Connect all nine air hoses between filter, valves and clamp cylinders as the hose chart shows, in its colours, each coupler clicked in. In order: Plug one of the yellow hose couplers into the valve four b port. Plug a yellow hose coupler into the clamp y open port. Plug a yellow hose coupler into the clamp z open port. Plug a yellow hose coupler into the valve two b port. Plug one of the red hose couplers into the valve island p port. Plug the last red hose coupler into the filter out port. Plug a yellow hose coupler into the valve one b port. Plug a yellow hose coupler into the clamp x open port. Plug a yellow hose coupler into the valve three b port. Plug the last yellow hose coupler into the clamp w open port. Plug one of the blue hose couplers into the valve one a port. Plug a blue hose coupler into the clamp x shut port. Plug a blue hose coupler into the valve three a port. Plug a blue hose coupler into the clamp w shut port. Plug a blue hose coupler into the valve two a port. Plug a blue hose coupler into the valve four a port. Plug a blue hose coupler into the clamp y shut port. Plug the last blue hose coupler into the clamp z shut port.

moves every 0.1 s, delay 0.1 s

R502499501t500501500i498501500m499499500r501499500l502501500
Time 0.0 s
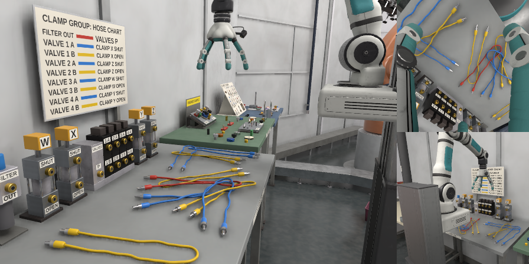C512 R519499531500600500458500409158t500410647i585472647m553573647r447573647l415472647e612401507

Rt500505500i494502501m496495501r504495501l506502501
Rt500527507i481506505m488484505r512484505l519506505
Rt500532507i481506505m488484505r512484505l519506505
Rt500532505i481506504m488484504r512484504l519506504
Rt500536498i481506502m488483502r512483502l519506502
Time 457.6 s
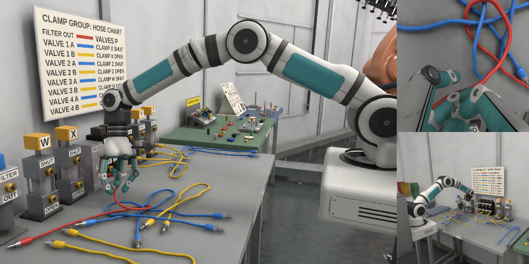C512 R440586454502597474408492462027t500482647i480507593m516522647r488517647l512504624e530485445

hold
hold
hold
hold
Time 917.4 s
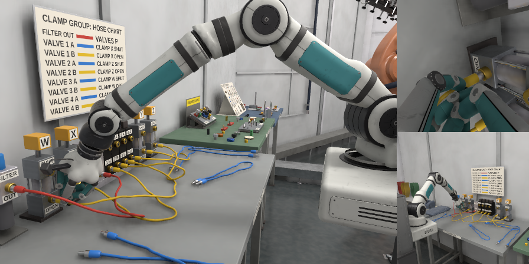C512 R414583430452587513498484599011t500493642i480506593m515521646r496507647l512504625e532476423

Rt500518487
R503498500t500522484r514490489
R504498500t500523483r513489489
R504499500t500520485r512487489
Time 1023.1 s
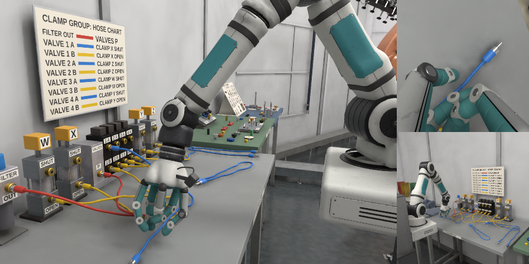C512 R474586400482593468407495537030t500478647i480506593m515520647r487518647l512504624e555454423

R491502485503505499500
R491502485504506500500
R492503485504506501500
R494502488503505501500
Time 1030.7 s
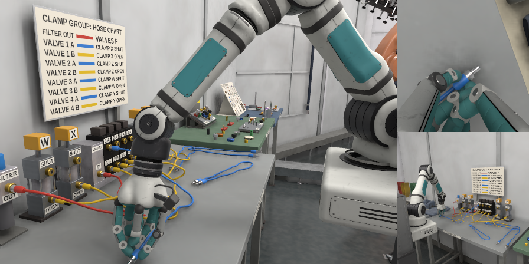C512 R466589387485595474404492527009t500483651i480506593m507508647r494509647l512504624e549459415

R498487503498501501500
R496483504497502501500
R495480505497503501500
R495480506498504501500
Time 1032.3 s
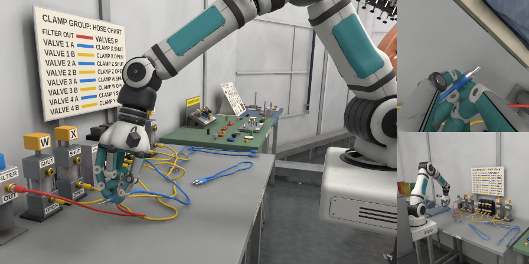C512 R453563399477594473421498562009t500483651i480506593m507508647r494509647l512504624e556454421

R497495505500506499500
R498496503500504500500
R499498502500502500500
hold
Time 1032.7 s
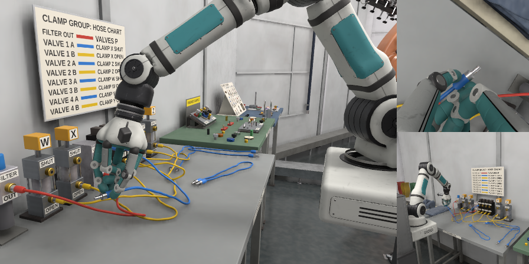C512 R451562400476594475426499567009t500483651i480506593m507508647r494509647l512504624e555454421

hold
hold
R501498502500502500500
R499498504500503500500
R497497508500505500500
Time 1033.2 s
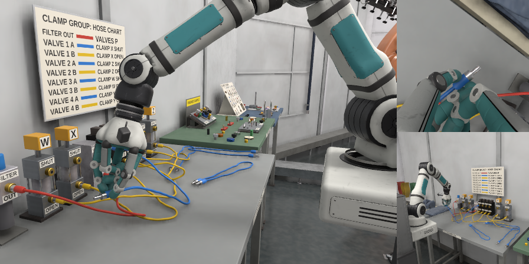C512 R451562401476594475427499568009t500483651i480506593m507508647r494509647l512504624e555454421

R495497511500508500500
R494497513500509500500
R493497513500510500500
R493497513501510500500
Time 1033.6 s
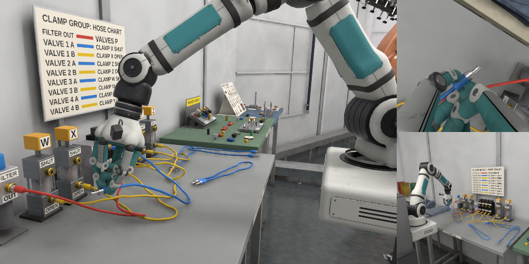C512 R449562405474594478434500575009t500483651i480506593m507508647r494509647l512504624e555454422

R494498513501510499500
R494498514500510499500
R494497514500510500500
R494496514501509500500
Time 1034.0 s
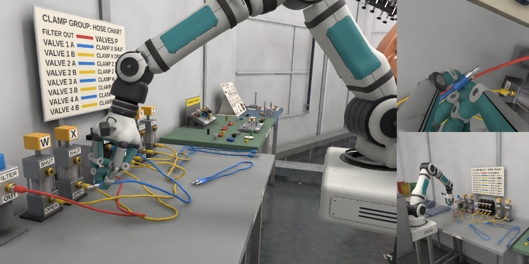C512 R445561411472594483448500585009t500483651i480506593m507508647r494509647l512504624e553455424

R494497513501509500500
R494497513500510500500
R494497514500510500500
R495498515500510500500
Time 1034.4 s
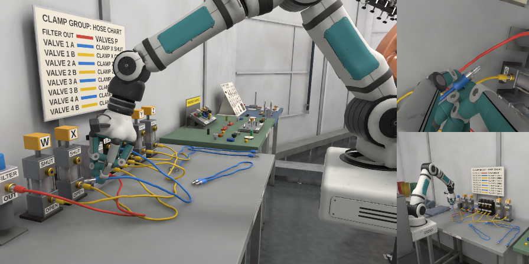C512 R441560417470595488461500592009t500483651i480506593m507508647r494509647l512504624e552456425

R496500516500510500500
R496500517501510500500
R496499516500510500500
R496499516500509500500
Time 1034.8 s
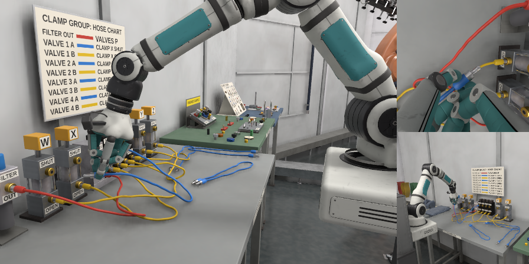C512 R439560424469595493476499597009t500483651i480506593m507508647r494509647l512504624e551457426

R496500517500509500500
R496500517500510500500
R496499516500510500500
R496499516501510500500
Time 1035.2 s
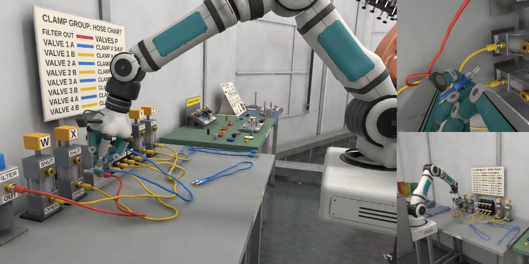C512 R437561432469595497490500600009t500483651i480506593m507508647r494509647l512504624e549459428

R495499517501510501500
R495499517500510501500
R496499517500510500500
R496499516500510500500
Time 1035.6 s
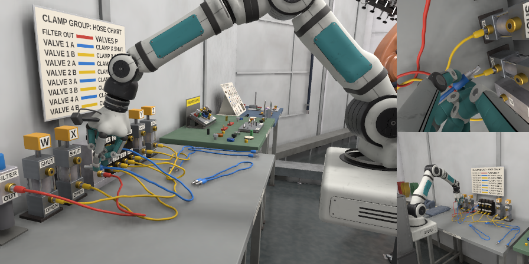C512 R434561439468595502506500600009t500483651i480506593m507508647r494509647l512504624e547460430

R496500516500509500500
R496501516500509500500
R496501516500510500500
R496501515500510500500
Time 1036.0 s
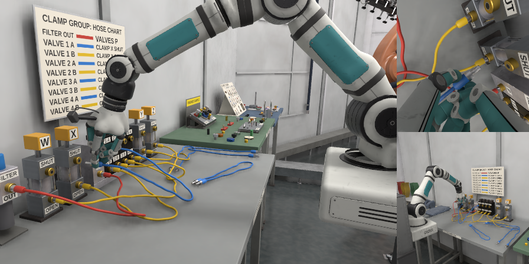C512 R432562446469595507520500598009t500483651i480506593m507508647r494509647l512504624e544463431

R495501514500508501500
R494501511500506501500
R494500508500504500500
R494500506
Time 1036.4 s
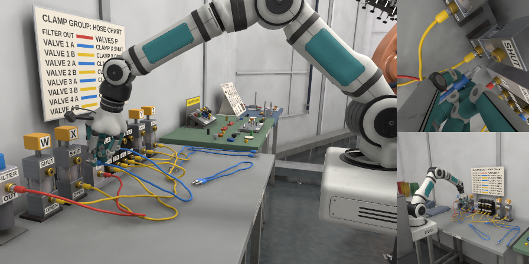C512 R429563452470595510531500595009t500483651i480506593m507508647r494509647l512504624e541466433

R494500504501501500500
R496499502
R498500501
hold
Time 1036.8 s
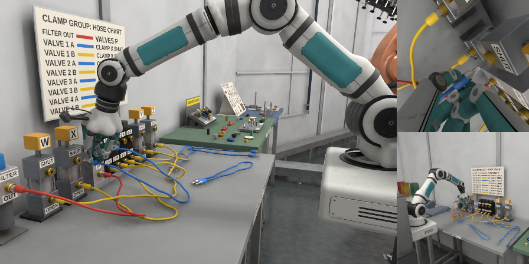C512 R426563453470595511532499595009t500483651i480506593m507508647r494509647l512504624e539468433

hold
hold
R500498501499500500500
R499499501
R498499502499501499500
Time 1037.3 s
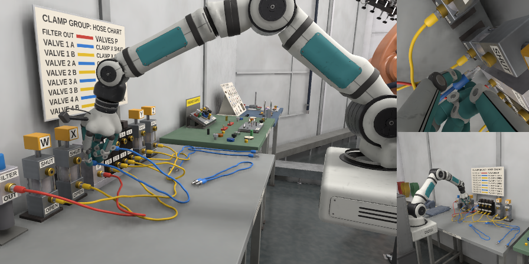C512 R425563453470595510532500595009t500483651i480506593m507508647r494509647l512504624e539468433

R498499502
R497499502500500499500
R498499501500500499500
hold
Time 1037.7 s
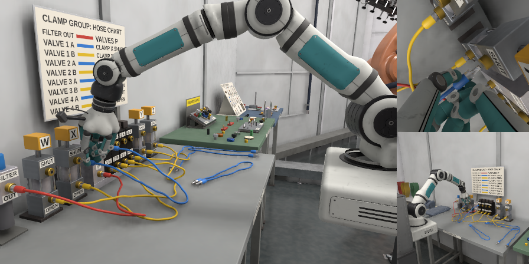C512 R424563454472595510533500594009t500483651i480506593m507508647r494509647l512504624e537470434

hold
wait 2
R501499502
hold
R500499502
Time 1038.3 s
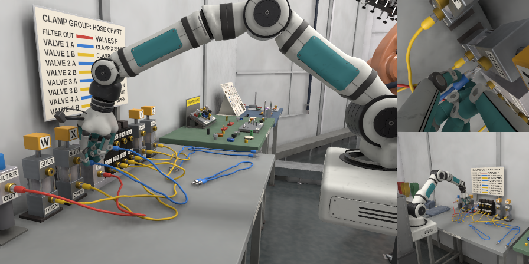C512 R423563454472596510533500594009t500483651i480506593m507508647r494509647l512504624e537471434

hold
R499499501
R499498501
R499499501
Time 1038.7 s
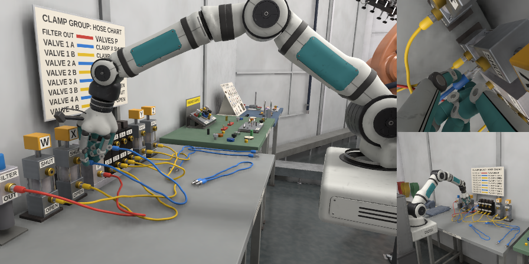C512 R422563454472596510533500594009t500483651i480506593m507507647r494509647l512504624e536472434

R500499501
R500499502
hold
hold
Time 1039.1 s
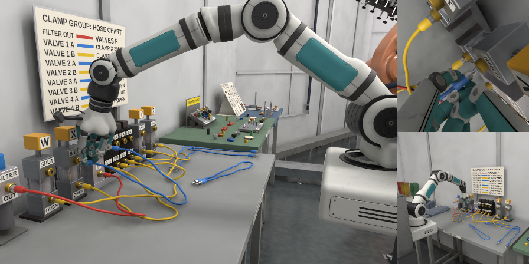C512 R422564455472596510533500594009t500483651i480506593m507507647r494509647l512504624e536472434

hold
R500498500
R499498501500500500500
R499498501
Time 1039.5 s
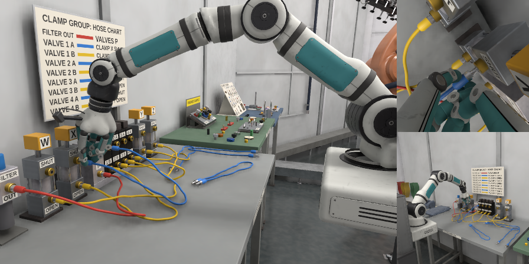C512 R422563455473596510533500594009t500483651i480506593m507507647r494509647l512504624e536472434

R498498501500500500500
R498498501
R499498501
Rm499501500r500501500
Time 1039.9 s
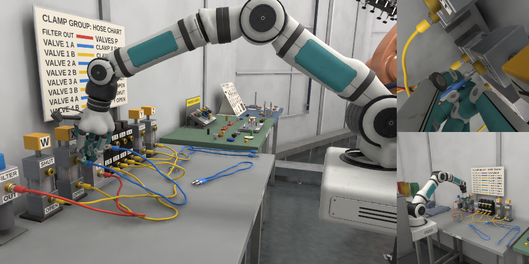C512 R421563455473596510533500594007t500484650i480506593m507507647r494508647l512504624e535474434

hold
hold
hold
Rt500494500m504507501r495507501
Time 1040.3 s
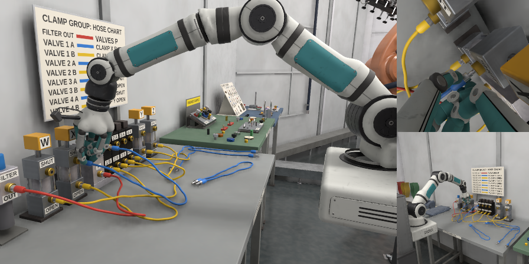C512 R421563455473596510533500594008t500486650i480506593m507508647r493509647l512504624e535474434

Rt500485502
Rt500485502m504507500r495507500
Rt500490500m504507500r499502499
R501499500t500504497m505507500
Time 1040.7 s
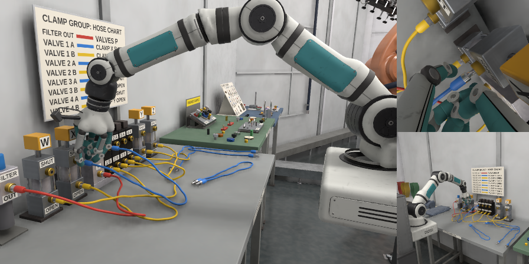C512 R421563455473596510533500594029t500471651i480506593m511515647r488516647l512504624e535474435

Rt500510495m504506499
Rt500512495
Rt500507497
Rt500502500m501501500
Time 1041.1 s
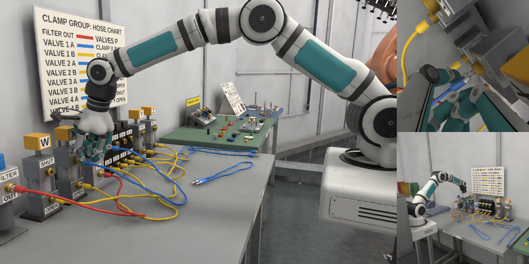C512 R420563455473596510533500594025t500482646i480506593m515520646r489515647l512504624e535474435

Rt500499501
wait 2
R503499500500499500500
R505499499501498501500
R506499499502497503500
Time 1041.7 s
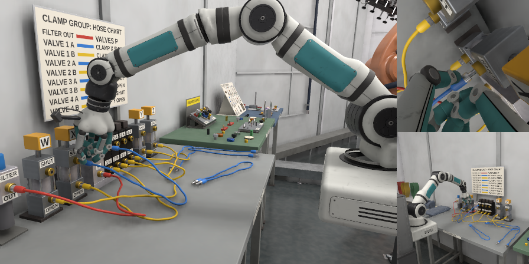C512 R421563455472596510532499595026t500482646i480506593m515521646r489515647l512504624e535473434

R507499499503496503500
R507499499503496503500
R506500499502496503500
R506500499502496503500
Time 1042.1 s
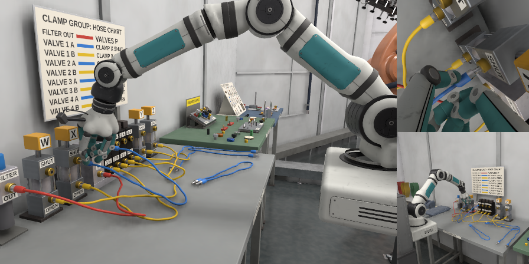C512 R423563454467594512526497597026t500482646i480506593m515521646r489515647l512504624e539469433

R507500499502496503500
R507499499503496503500
R507499499503496503500
R506499499502496504500
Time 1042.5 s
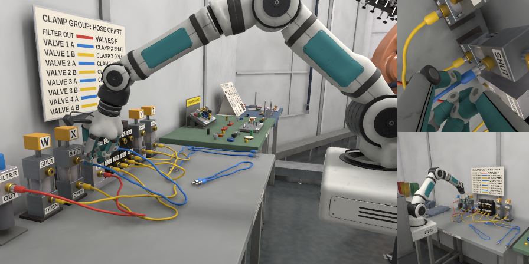C512 R425564453462592514520494598026t500482646i480506593m515521646r489515647l512504624e542465432

R505500499502496504500
R504501500503495504500
R503502500504494504500
R502502500504494504500
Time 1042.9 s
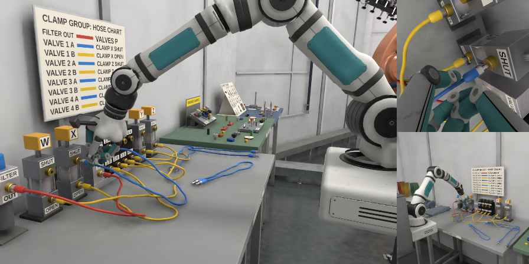C512 R427565453456588515513490599026t500482646i480506593m515521646r489515647l512504624e545462432

R502501500504494504500
R502502500503494505500
R502502501503495505500
R502502501503495504500
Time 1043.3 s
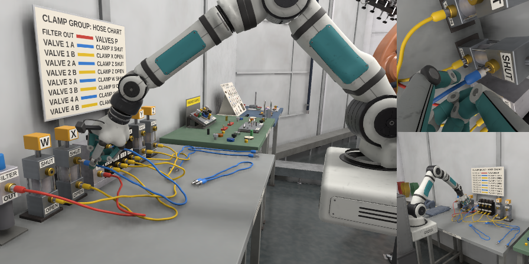C512 R427566453449584515505485599026t500482646i480506593m515521646r489515647l512504624e546461432

R502501500503496503500
R502500500502498502500
hold
hold
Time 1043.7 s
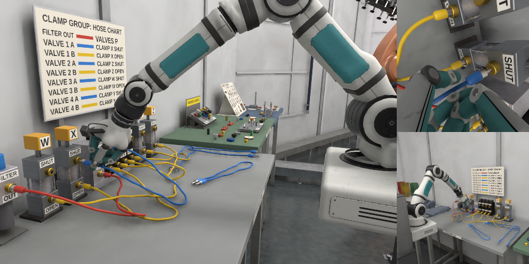C512 R427566453445582516502482598026t500482646i480506593m515521646r489515647l512504624e547461432

R500498501
R499498501
R499498501
R500498500
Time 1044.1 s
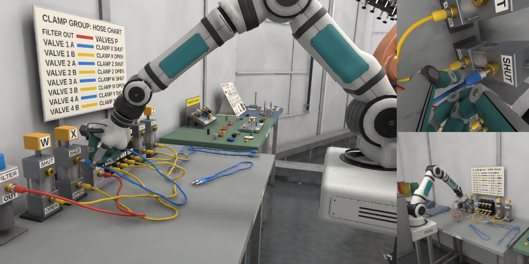C512 R426566453445582516502482598026t500482646i480506593m515521646r489515647l512504624e546461432

hold
R501499500
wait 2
Rt500509500r505493499
Rt500510500
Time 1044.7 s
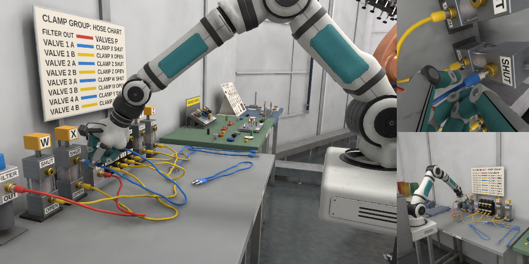C512 R426566453445582516502482598024t500483647i480506593m515521646r490514647l512504624e546461432

Rr505493499
Rr504494499
R501498501
hold
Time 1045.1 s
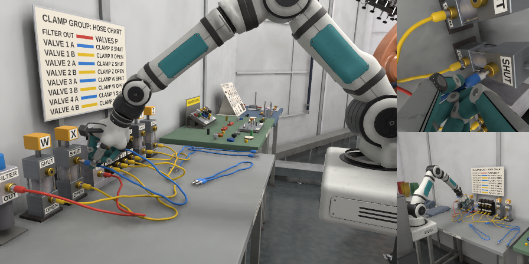C512 R426566453446582516502482598015t500489648i480506593m515521646r494508647l512504624e546461432

hold
Rt500504498
Rt500505497
hold
Rt500506497
hold
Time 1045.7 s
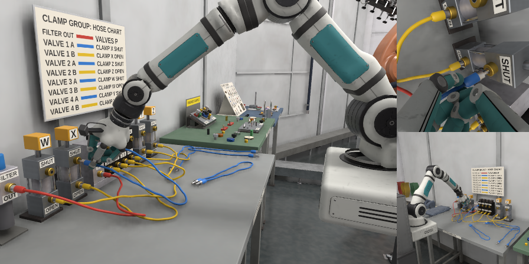C512 R426566453446582516502482598015t500488648i480506593m515521646r494506646l512504624e546461432

hold
R501498500499500499500t500505497
R501497500499500497500
R501496500499501496500
R500496500498501496500
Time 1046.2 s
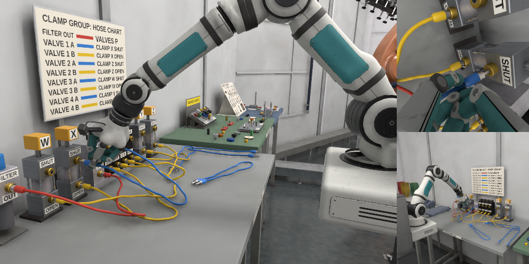C512 R426566453448584515502483599015t500488648i480506593m515521646r494507646l512504624e546461432

R500496500498501497500
R500496501499501497500
R500496501499501497500
R499497501499501498500
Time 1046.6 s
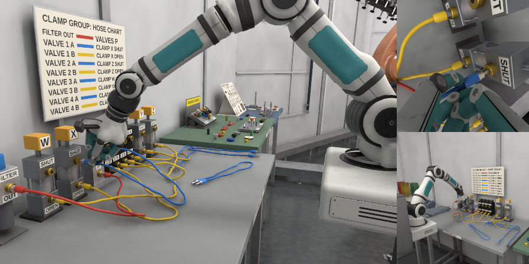C512 R425564453453587514502485599015t500488648i480506593m515521646r494506646l512504624e545463432

R499498501
R498499501
R498499502500500500500
R498498502
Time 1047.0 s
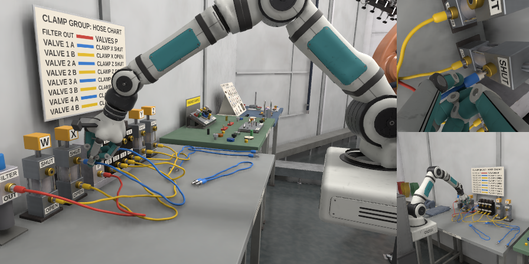C512 R425564453455588514503486599015t500488648i480506593m515521646r494506646l512504624e544463432

Rr503498499
Rr504498498
Rr503499499
R500499501
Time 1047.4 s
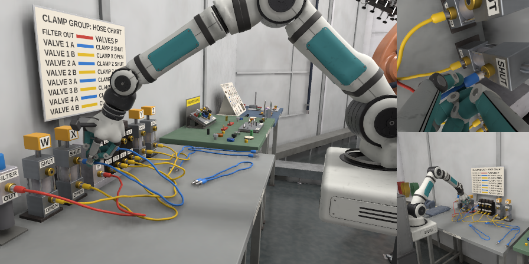C512 R424564453455588514503486599015t500488648i480506593m515521646r494506646l512504624e544464432

hold
R499499501
R498499502
R498499502
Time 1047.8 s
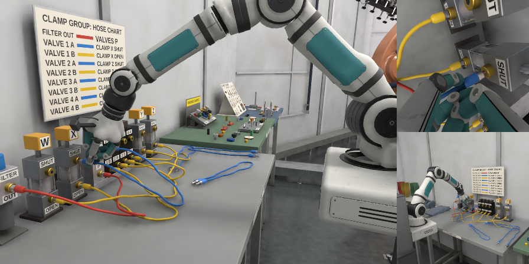C512 R424564453455588514503486599015t500488648i480506593m515521646r494506646l512504624e543464432

R497498502r504498499
R496497503r506497497
R496498503t500511493r508496496
R496498503t500514492r511496495
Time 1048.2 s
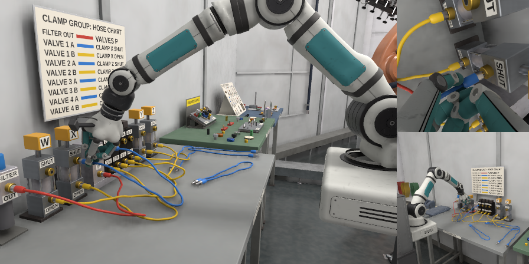C512 R423564453455588514503486599015t500488648i480506593m515521646r494506646l512504624e542465433

R495498503t500517490r513496494
R494498503t500519488r515495493
R494498504t500521487r517494492
Rt500523486r518494491
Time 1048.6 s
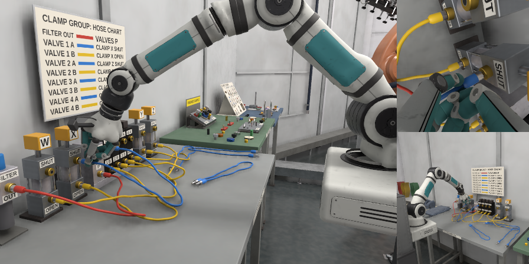C512 R422564454455588514503486599014t500489648i480506593m515521646r494506646l512504624e542465433

R496499503
hold
hold
R498499502
R499499502
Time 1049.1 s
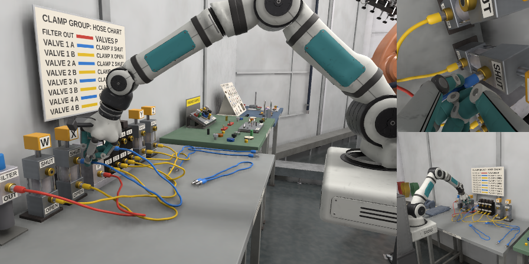C512 R422564454455588514503486599014t500490648i480506593m515521646r494508647l512504624e542465433

R500499501t500504496r503496498
R501499501t500503497r505494496
R502499501t500502497r507492494
R504499500t500507495r505496497
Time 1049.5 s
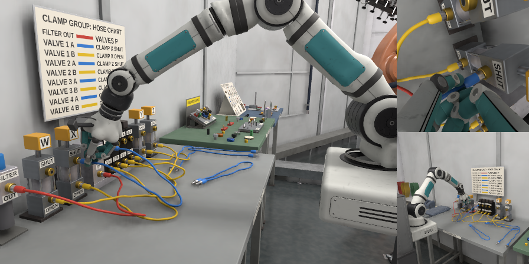C512 R423564454455588514503486599015t500488648i480506593m515521646r494506646l512504624e542465433

R505498499t500506496r503498498
R505498499t500506497r503499499
hold
R504498500t500505498
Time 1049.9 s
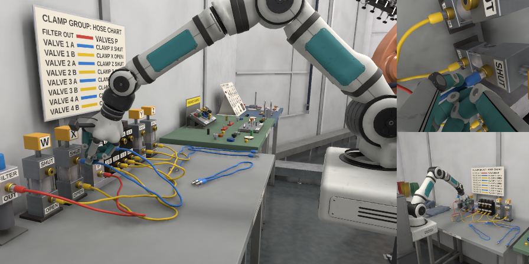C512 R423564453454588514503486599015t500489647i480506593m515521646r495507646l512504624e543464432

hold
hold
Rt500493500r494505500
hold
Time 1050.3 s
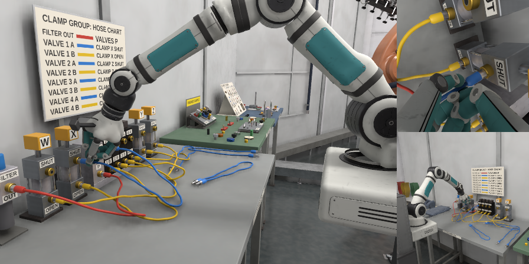C512 R424564453454588514503486599016t500489647i480506593m515521646r495509647l512504624e543464432

Rt500495499r496504500
Rt500502497
Rt500503497
hold
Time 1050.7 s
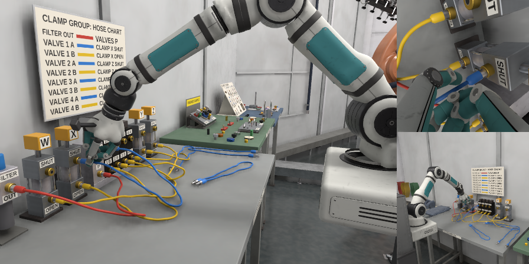C512 R424564453454588514503486599021t500486645i480506593m515521646r491513647l512504624e544464432

Rt500499500
Rt500498501
Rt500498502
Rt500498502
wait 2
R501497500
R502495500
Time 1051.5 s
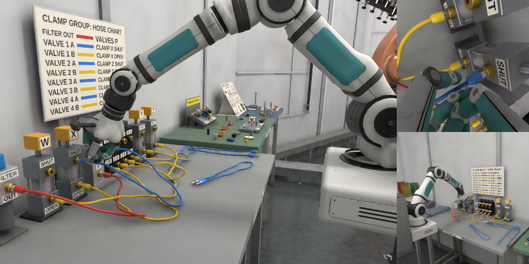C512 R424564453455588514503486599023t500484647i480506593m515521646r491513647l512504624e544464432

R503491500
R504489500
R504487499
R505486499
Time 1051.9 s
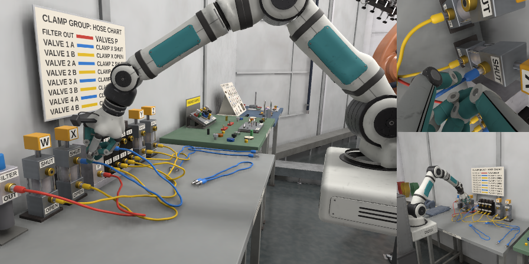C512 R425560453454588514503486599023t500484647i480506593m515521646r491513647l512504624e546462432

R510484499
R515483500
R520481502500499500500
R525483504500498500500
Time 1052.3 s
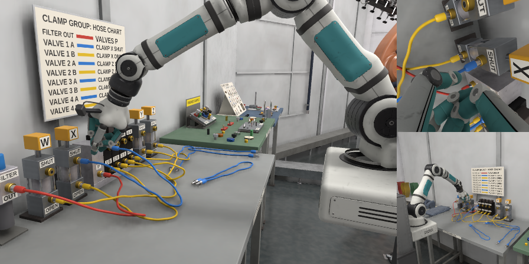C512 R431553452454588514502486599023t500484647i480506593m515521646r491513647l512504624e552456431

R529487508500495499500
R530492512500491498500
R530497516500489498500
R530500518500488498500
